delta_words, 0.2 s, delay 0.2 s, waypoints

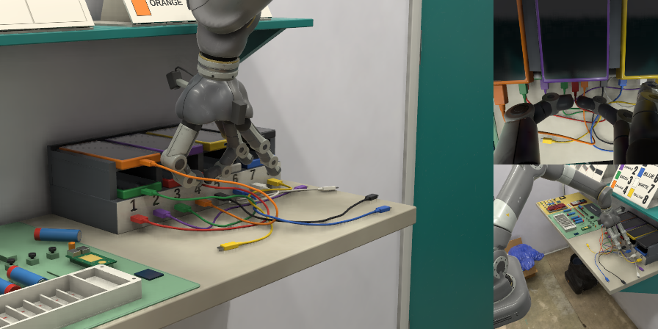R -69 291 1192, -14 97 20, 74 -3 67, 4, tips 0 -15 158, 30 118 163, 0 12 160, -30 122 159. Camera 352, 0 22 98, 100 1 0

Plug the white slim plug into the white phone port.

R right 16 up 19 near 12 tipaway 0 open 6t500497500i500506495m500503500r500503497
